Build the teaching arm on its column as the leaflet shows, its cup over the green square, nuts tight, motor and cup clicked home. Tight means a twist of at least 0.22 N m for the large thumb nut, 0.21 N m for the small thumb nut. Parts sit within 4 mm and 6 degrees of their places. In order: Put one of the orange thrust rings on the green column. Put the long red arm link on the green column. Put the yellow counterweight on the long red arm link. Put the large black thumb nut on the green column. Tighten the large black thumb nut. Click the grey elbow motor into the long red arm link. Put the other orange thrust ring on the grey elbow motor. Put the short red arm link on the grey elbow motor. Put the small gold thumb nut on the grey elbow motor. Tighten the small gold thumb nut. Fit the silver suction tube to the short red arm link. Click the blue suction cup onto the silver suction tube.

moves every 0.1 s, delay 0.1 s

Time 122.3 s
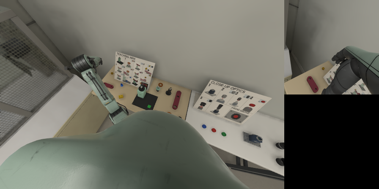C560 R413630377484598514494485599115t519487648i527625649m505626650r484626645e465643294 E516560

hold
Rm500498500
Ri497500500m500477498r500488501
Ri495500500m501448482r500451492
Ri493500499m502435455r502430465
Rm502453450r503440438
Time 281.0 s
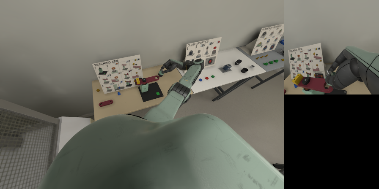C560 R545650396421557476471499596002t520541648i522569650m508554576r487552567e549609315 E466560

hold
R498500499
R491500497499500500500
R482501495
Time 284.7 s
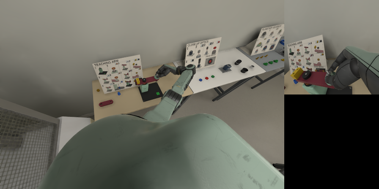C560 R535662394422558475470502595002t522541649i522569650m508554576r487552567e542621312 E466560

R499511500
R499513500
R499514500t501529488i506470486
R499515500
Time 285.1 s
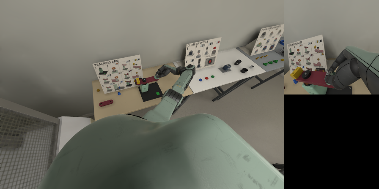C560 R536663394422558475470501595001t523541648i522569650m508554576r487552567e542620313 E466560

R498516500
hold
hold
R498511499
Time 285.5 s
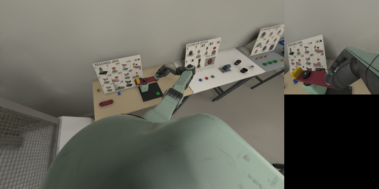C560 R536663395422558475470500595002t524541648i522569650m508554576r487552567e543619314 E466560

R498506499
R498502500
R499499500
R499498499
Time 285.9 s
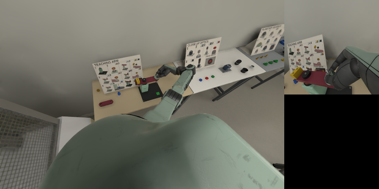C560 R535663394423558475470501595002t523541648i522569650m508554576r487552567e542621312 E466560

hold
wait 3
Rt501515495i503484494
Rt501500500i500499500
Rt500499500i500501500
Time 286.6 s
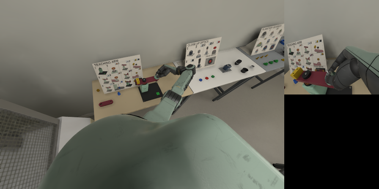C560 R535662393423558474470502595002t522541648i521570650m508554576r487552567e541622311 E466560

hold
Rt500500499i500500499
Rt500499500i500500499
Rt500496500i499504500m500500501r500500501
Rt499492500i499509499m500501504r500498505
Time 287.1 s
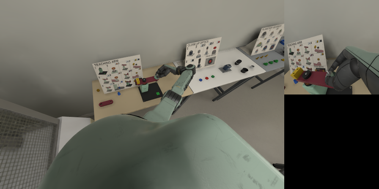C560 R535662393423558474470502595006t521538648i521572650m508554576r487552567e541622311 E466560

Rt499493500i499509500m500498508r500497508
Rt499497500i500505500m500498509r500497508
Ri500501501m499499507r500499507
Ri500499500m499501504
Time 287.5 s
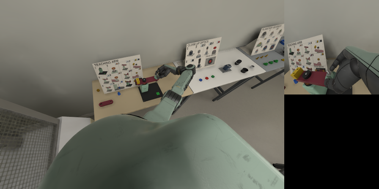C560 R535662393423558474470502595016t520531648i520581650m508553583r487549575e541622311 E466560

R503495501m500500503r500500503
R509487503m500500502
R512482504m500500502
R512482504m500500502
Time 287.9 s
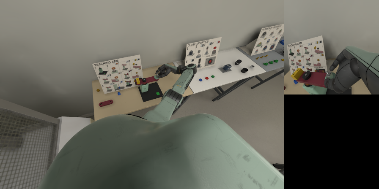C560 R537660394423558474470502595015t520532648i521580650m508553588r487548579e543620312 E466560

R508487503
hold
R500499500
hold
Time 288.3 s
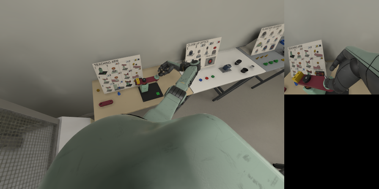C560 R540654395423558474470502595015t520532648i521580650m508553590r487548580e545615314 E466560

hold
Rt499499501i499502501
Rt499490502i499513502
Rt499475503i498529502
Rt500464500i499534499
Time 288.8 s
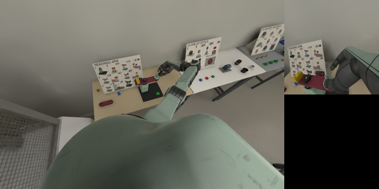C560 R540654395423558474470502595025t519526650i520588652m508553590r487548580e545615314 E466560

Rt501470498i500530496
Rt500478496i501518496
Rt500489497
hold
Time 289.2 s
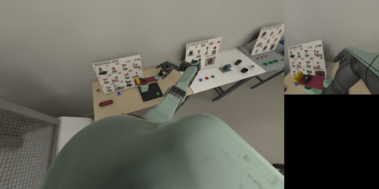C560 R540654395423558474470502595079t519490648i519624649m508553590r487548580e545615314 E466560

hold
R510507497500505500500t500507501i500496501
R521515494500510500500t500511502i500493502
R530521490500514501500t500513501i500491501
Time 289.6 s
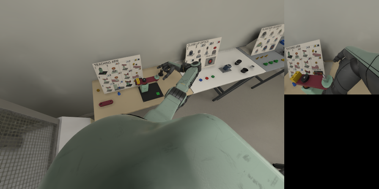C560 R544657395422558478475502597077t519491648i520623649m508553590r487548580e546616312 E466560

R534524489501516501500t500512500i500490500
R535526489501517500500t500510500i500490500
R534525490500517500500t500509500i500490500
R534525490500518500500t500509496i500490500
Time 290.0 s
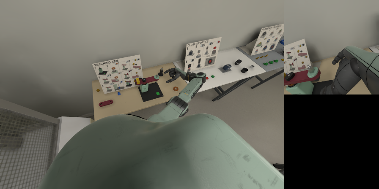C560 R558667391418557498499501600056t519506649i520610650m508553590r487548580e548624302 E466560

R534525490501518499500t501510489i500489494
R532525490500517499500t502510484i501489488
R530523490499516498500t501506487i500495491
R524519493498513492500i500497492
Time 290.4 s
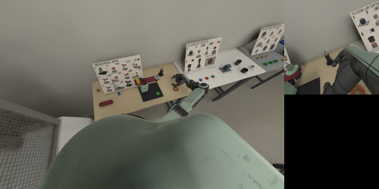C560 R573678388421558520525501597035t521519636i520595641m508553590r487548580e549631293 E466560

R519514495495510487500t498501498i501498494
R515511496494509486500
R514511497494508486500t501500500
R514511497493508485500t501500500
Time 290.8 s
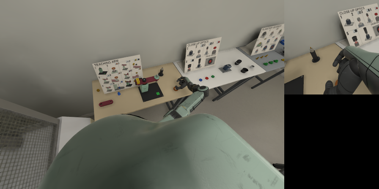C560 R583685385436572527541502591032t520521632i521592634m508553590r487548580e545638287 E466560

R514510497493508485500
R512510497494508486500
R510510498495507487500
R507513498496504491500
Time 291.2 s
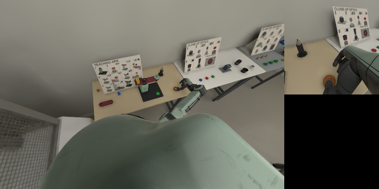C560 R590690384456586526552501586032t521521632i521592634m508553590r487548580e539643284 E466560

R504515499498502496500
R502511499
hold
hold
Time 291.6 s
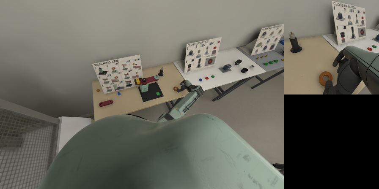C560 R592695383461589525554500584032t521521632i521592634m508553590r487548580e537645284 E466560

hold
hold
R494509505
R489518509
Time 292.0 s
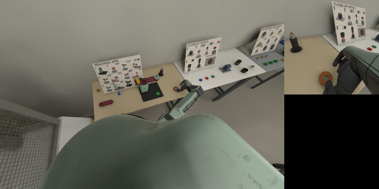C560 R591696384462589525554500584032t521521632i521592634m508553590r487548580e537645284 E466560

R490520508
R494517505
R497513501
R499508499
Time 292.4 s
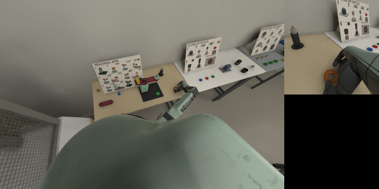C560 R588704386461589524554500584032t521521632i521592634m508553590r487548580e536645285 E466560

R500505500
R500505500
hold
hold
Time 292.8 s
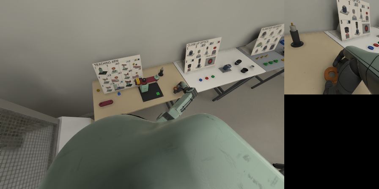C560 R588706387461589525554500584032t521521632i521592634m508553590r487548580e536645286 E466560

Rt501501497i500498497
Rt501505497i501495497
hold
Ri501496499
Rt500498501i500499499
